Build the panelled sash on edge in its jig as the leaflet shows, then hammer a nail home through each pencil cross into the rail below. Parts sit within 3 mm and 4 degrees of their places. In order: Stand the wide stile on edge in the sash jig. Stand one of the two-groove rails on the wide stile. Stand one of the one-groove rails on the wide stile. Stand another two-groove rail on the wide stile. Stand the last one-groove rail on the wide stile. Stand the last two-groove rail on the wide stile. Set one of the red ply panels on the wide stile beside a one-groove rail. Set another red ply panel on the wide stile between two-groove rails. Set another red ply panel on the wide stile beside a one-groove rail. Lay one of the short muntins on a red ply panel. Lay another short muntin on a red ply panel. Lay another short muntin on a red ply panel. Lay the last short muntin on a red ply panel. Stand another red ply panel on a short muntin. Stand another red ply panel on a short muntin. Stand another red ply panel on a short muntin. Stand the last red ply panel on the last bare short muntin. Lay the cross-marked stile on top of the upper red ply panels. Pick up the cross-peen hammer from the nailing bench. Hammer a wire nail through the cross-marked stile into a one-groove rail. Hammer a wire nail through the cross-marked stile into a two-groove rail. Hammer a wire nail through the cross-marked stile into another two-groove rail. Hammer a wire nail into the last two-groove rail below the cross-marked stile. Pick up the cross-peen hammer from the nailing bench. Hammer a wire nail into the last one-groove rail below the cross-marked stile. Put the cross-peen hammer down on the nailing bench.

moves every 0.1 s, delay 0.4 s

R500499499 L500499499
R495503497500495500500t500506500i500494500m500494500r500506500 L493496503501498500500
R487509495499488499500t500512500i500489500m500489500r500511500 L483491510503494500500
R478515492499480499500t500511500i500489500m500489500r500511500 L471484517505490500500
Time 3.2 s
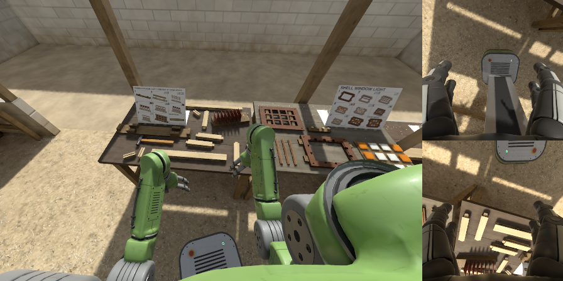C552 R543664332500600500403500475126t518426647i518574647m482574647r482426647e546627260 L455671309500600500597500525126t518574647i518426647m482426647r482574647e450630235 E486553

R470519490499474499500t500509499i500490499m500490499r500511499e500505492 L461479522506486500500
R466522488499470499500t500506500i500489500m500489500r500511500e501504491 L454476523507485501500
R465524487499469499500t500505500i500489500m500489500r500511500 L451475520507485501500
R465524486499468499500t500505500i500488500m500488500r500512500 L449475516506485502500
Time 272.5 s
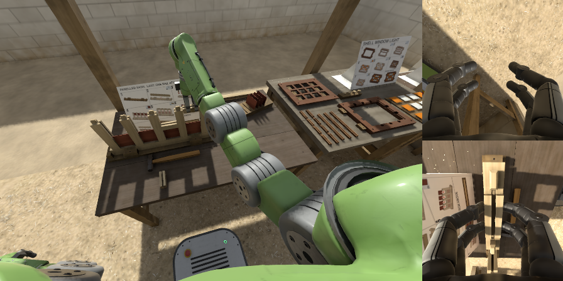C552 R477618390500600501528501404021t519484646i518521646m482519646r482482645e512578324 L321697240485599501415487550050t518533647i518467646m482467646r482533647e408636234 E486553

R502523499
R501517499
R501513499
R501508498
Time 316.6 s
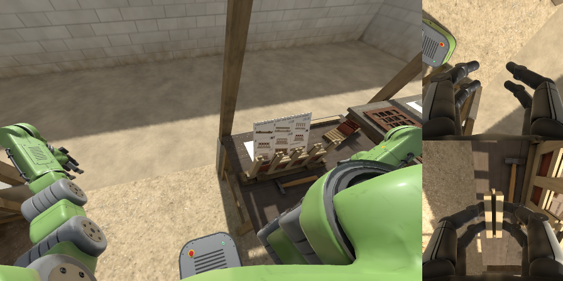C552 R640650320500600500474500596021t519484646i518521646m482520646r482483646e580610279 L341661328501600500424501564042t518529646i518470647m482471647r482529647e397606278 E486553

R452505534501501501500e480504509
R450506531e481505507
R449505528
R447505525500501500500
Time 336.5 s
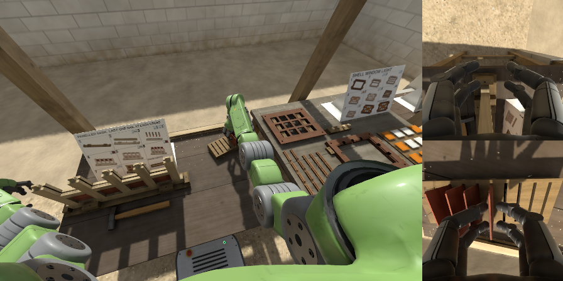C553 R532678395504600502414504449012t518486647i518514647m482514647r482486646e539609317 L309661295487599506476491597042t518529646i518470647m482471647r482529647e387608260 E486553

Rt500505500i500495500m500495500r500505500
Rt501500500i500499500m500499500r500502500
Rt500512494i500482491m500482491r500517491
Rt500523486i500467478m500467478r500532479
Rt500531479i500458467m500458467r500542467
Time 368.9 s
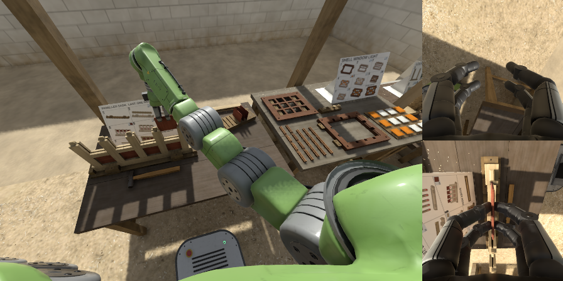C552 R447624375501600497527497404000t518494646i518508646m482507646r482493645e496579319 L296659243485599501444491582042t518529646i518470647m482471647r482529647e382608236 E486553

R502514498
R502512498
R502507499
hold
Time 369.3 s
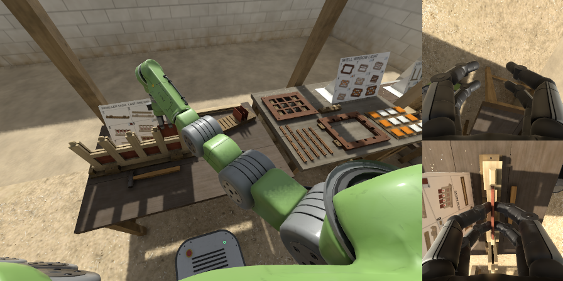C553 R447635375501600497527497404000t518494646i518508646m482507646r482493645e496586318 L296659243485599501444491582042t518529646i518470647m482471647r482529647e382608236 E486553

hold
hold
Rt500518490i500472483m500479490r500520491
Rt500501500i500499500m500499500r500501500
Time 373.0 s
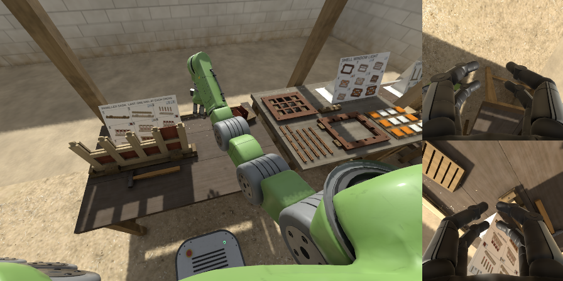C552 R495637397499600499459499409012t518486647i518514647m482513647r482486647e523596328 L296659243485599501444491582042t518529646i518470647m482471647r482529647e382608236 E486553

R554528499500521500500
R548534497500518500500
R540536496500515500500
R529532496501511499500
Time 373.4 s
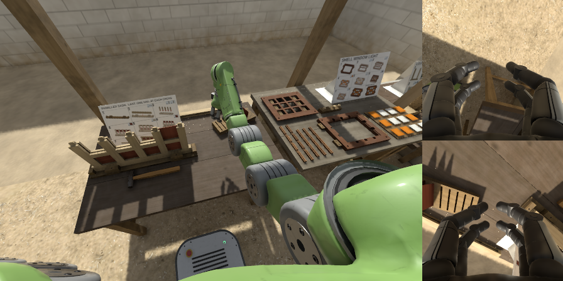C553 R518646400500600500433500426012t518486647i518514647m482513647r482486647e534605326 L296659243485599501444491582042t518529646i518470647m482471647r482529647e382608236 E486553

R520523497501508499500
R511512498
hold
R501500499
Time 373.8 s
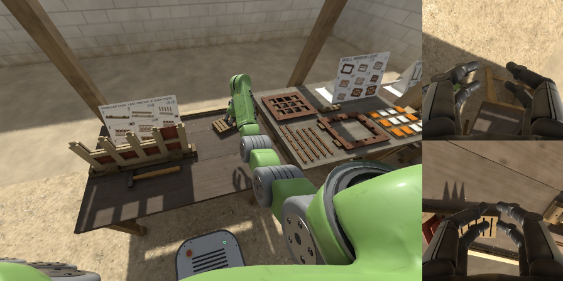C553 R536660399499600499417499445012t518486647i518514647m482513647r482486647e542613323 L296659243485599501444491582042t518529646i518470647m482471647r482529647e381608236 E486553

hold
B501500500
B506498500
B515493500
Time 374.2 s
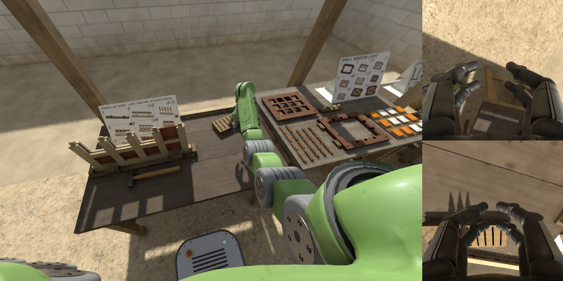C553 R539665399500600500414500449012t518486647i518514647m482513647r482486647e544614322 L296659243485599501444491582042t518529646i518470647m482471647r482529647e382608236 E486553

B527488500
B537484500
B545481501
B549478501
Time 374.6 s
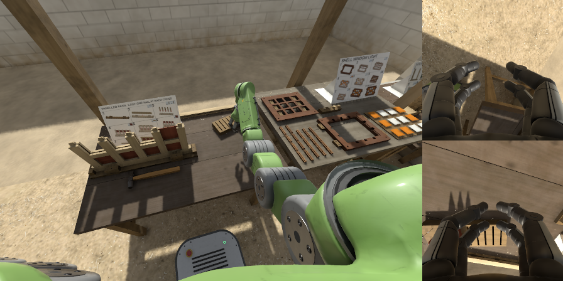C552 R540664400500600501414501449012t518486647i518514647m482513647r482486647e544614324 L296660244485599502444490582042t518529646i518470647m482471647r482529647e382608238 E486553

B552477501
B550478500
B547480500
B540482500
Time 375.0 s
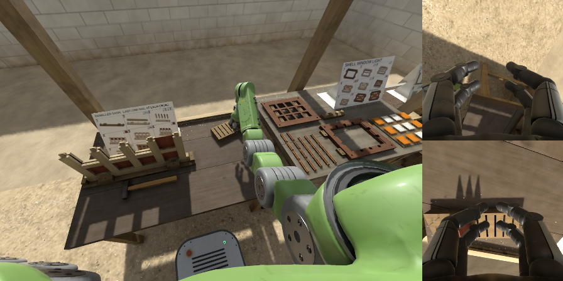C552 R540665399500600500414500449012t518486647i518514647m482513647r482486647e543614320 L296659244485599501444490582042t518529646i518470647m482471647r482529647e381608234 E486553

B531486500
B521491500
hold
hold
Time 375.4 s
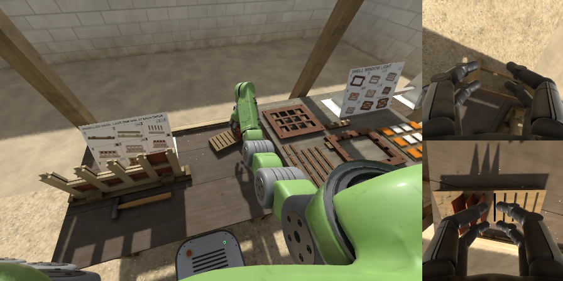C553 R539665398500600500414500449012t518486647i518514647m482513647r482486647e543614321 L296659242485599501444491582042t518529646i518470647m482471647r482529647e381608235 E486553

hold
hold
hold
hold
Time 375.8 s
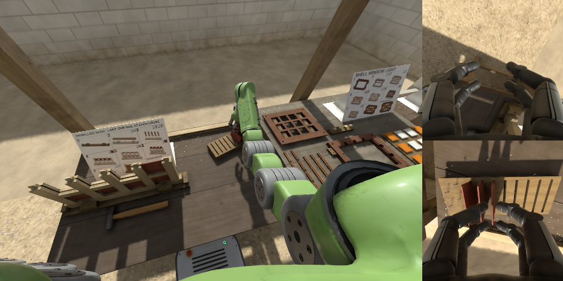C553 R539665398500600500414500449012t518486647i518514647m482513647r482486647e543615320 L296659242485599501444491582042t518529646i518470647m482471647r482529647e381608234 E486553

hold
hold
hold
hold
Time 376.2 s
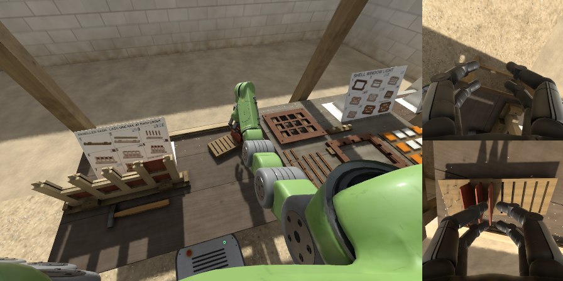C552 R539665399500600500414500449012t518486647i518514647m482513647r482486647e544614323 L296659243485599501444491582042t518529646i518470647m482471647r482529647e382608237 E486553

hold
R500509500501501498500
R499518500502502496500
R499522499
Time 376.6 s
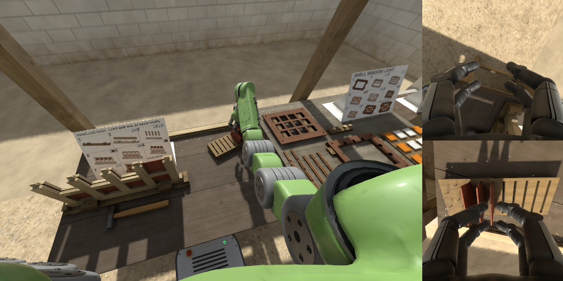C553 R539665399500600500414500449012t518486647i518514647m482513647r482486647e543614322 L296659243485599501444491582042t518529646i518470647m482471647r482529647e382608236 E486553

R499519499
R500515498
R500512498
hold
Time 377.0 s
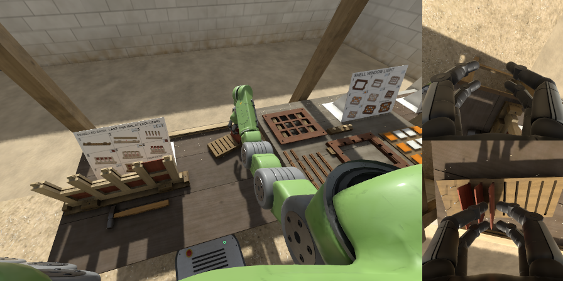C553 R539671399504600502413504450012t518486647i518514647m482513647r482486647e542616321 L296659243485599501444491582042t518529646i518470647m482471647r482529647e382608236 E486553

R501502499
hold
hold
Rt500503500i500497500m500497500r500503500
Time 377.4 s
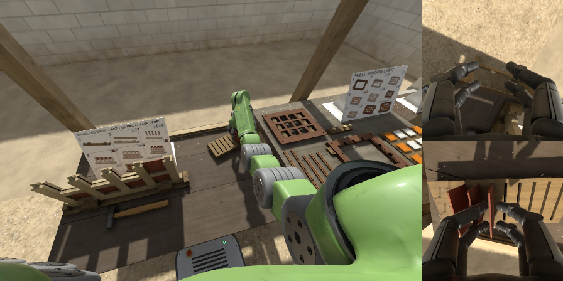C552 R538676399504600502413504450012t518486647i518514647m482513647r482486647e542617321 L296659243485599501444491582042t518529646i518470647m482471647r482529647e382608236 E486553

Rt500505500i500495500m500495500r500505500
Rt500505500i500494500m500495500r500505500
Rt500505500i500494500m500495500r500506500
Rt500503500i500494500m500497500r500506500
Rt500507497i500490495m500490495r500510495
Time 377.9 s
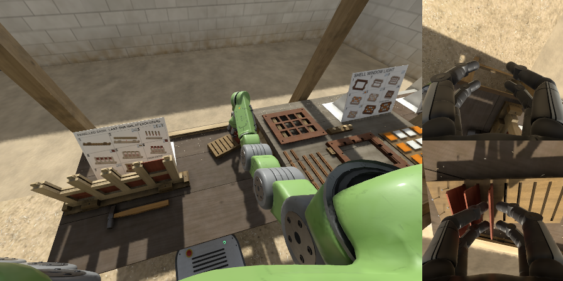C553 R538676399504600502413504450007t518488647i518512647m482511647r482488647e542618320 L296659243485599501444491582042t518529646i518470647m482471647r482529647e382608236 E486553

Rt500518489i500473483m500472483r500526483
Rt500529481i500460469m500460470r500539470
Rt500530479i500458466m500458467r500541467
Rt500529480i500459467m500459468r500541468
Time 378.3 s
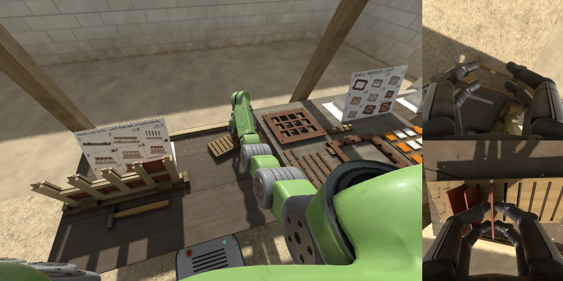C552 R538676399504600502413504450001t518491647i518508648m482509647r482492648e542617321 L296659243485599501444491582042t518529646i518470647m482471647r482529647e382608236 E486553

Ri500459468m500459469r500540469
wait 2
R501490499
R501482499
R501478500
R501481499
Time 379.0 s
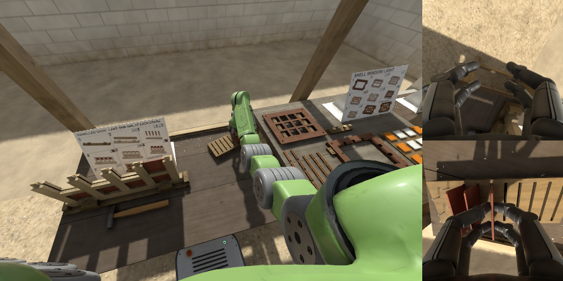C553 R538676399504600502413504450000t518493645i518507646m482507646r482493646e542618320 L296659243485599501444491582042t518529646i518470647m482471647r482529647e382608236 E486553

R501487499
hold
hold
hold
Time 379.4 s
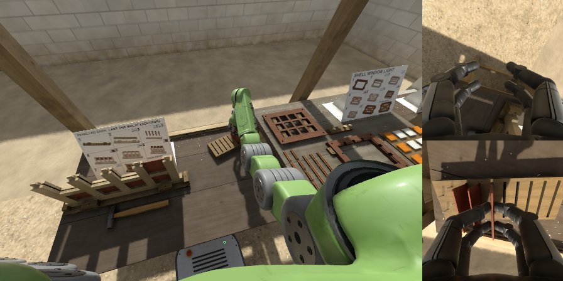C553 R538670399504600502413504450000t518493645i518507646m482507646r482493646e542616321 L296659243485599501444491582042t518529646i518470647m482471647r482529647e382608236 E486553

hold
hold
R500500499
hold
hold
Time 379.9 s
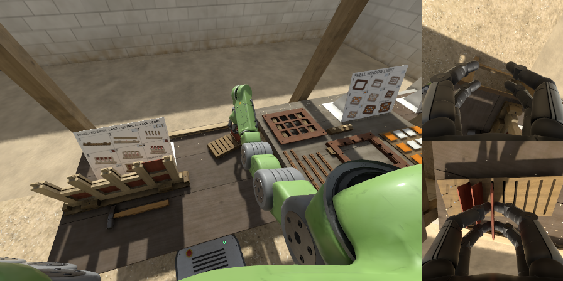C553 R538668399504600502413504450000t518493645i518507646m482507646r482493646e542616321 L296659243485599501444491582042t518529646i518470647m482471647r482529647e382608236 E486553

hold
R493488500500498500500
R482476500500495500500
R468466500500492500500
R458464498499490500500
R452461497499488500500
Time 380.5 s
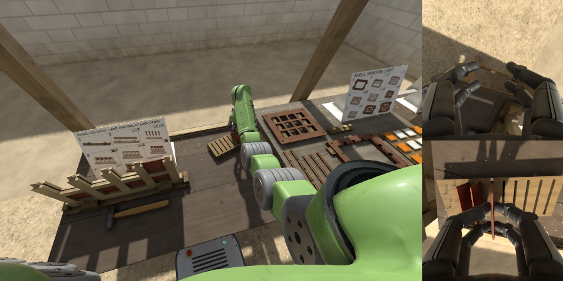C553 R538668399504600502413504450000t518493645i518507646m482507646r482493646e541615321 L296659243485599501444491582042t518529646i518470647m482471647r482529647e382608236 E486553

R451461495499488500500
R451461493499488500500
R451462491499488501500
R451463489499488501500
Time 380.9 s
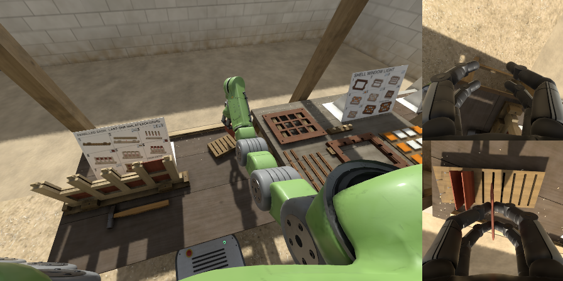C553 R526656399504600502419504442000t518493645i518507646m482507646r482493646e536611323 L296659243485599501444491582042t518529646i518470647m482471647r482529647e382608236 E486553

R451464487500488500500e473467499 Le499500501
R450466484500487500500t500528481i500458467
R450467481499487501500
R451470479499487501500
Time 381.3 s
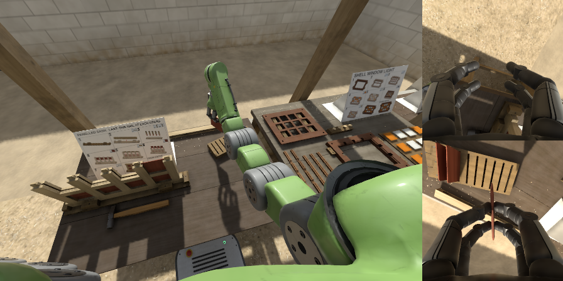C553 R503639396503600502432504427000t518493645i518507646m482507646r482493646e523599325 L296659243485599501444491582042t518529646i518470647m482471647r482529647e382608236 E486553

R451469477499487501500
R451472474499487501500
R451474471500487500500
R452477468500486500500
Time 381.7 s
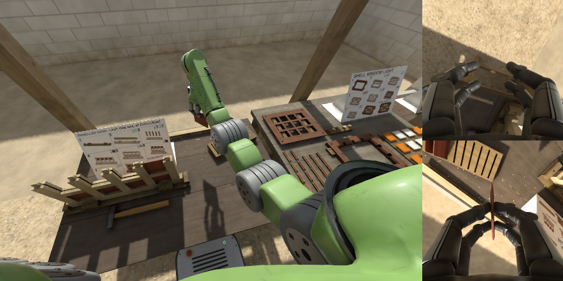C552 R482626390503600502446503416000t518493645i518507646m482507646r482493646e512587323 L296660243485599501444491582042t518529646i518470647m482471647r482529647e382609236 E486553

R453480465499486501500
R454483462499487501500
R455485459499486501500e479470477 Le499500501
R457487457500486501500
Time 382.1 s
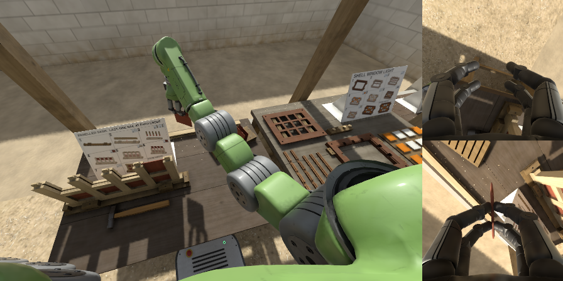C553 R461615379503600502463503407000t518493645i518507646m482507646r482493645e501577318 L296660243485599501444491582042t518529646i518470647m482471647r482529647e382609236 E486553

R459489455500486502500
R461493452499486501500
R462495450499486501500
R465497449499486501500
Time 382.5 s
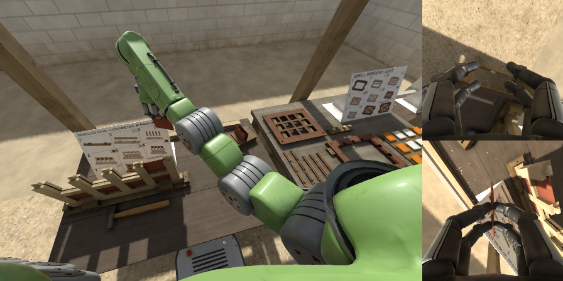C553 R442609364502600501482501402000t518493645i518507646m482507646r482493645e492568309 L296660243485599501444491582042t518529646i518470647m482471647r482529647e382610236 E486553

R468499448499486501500
R471500448499486501500
R475503450500487501500
R483508462500491501500
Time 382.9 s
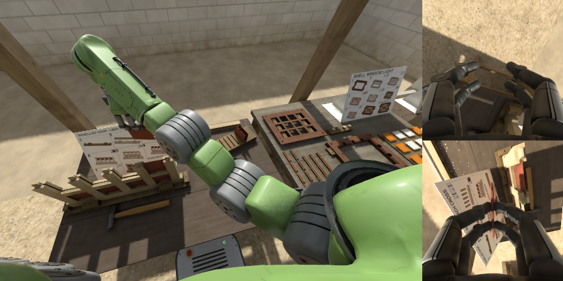C552 R425606344501600501502501400000t518493645i518507646m482507646r482493645e484566299 L296660243485599501444491582042t518529646i518470647m482471647r482529647e382610237 E486553

R492512476500495500500
R498509490499498500500
hold
hold
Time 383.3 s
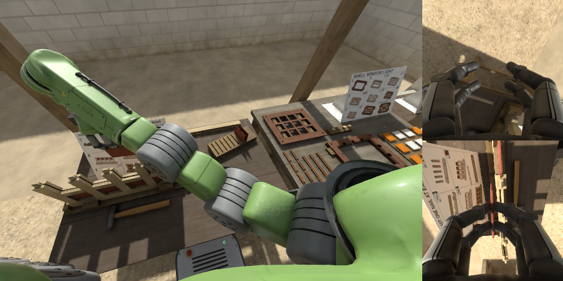C552 R412607324500600501521501402000t518493645i518507646m482507646r482493645e479568290 L296660243485599501444491582042t518529646i518470647m482471647r482529647e383610237 E486553

hold
hold
R502499498
hold
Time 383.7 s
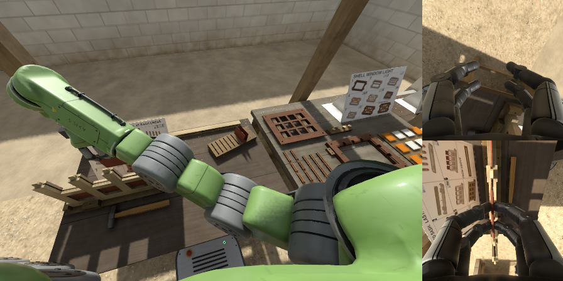C552 R411610320500600500524500403000t518493645i518507646m482507646r482493645e478570289 L297660243485599501444491582042t518529646i518470647m482471647r482529647e383610237 E486553

R503499498
hold
hold
hold
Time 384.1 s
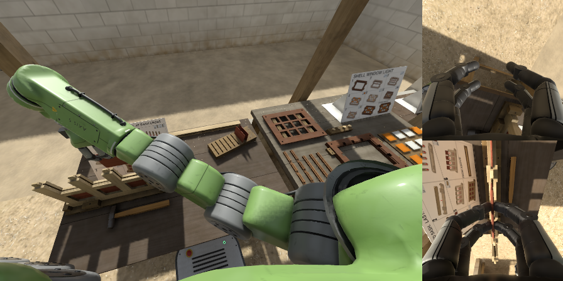C552 R411610320500600500523500403000t518493645i518507646m482507646r482493645e478570289 L296660243485599501444491582042t518529646i518470647m482471647r482529647e383610237 E486553

R504507499500499500500
R506514500499498500500
R505516500
R503513500
R502512499
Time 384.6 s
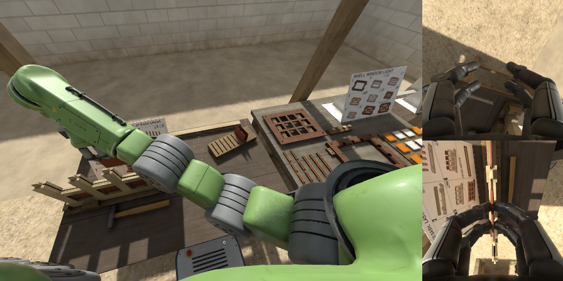C552 R411610320500600500524500403000t518493645i518507646m482507646r482493645e479571289 L296660243485599501444491582042t518529646i518470647m482471647r482529647e383610237 E486553

R502511498
R502506498i500458466r500540470
hold
hold
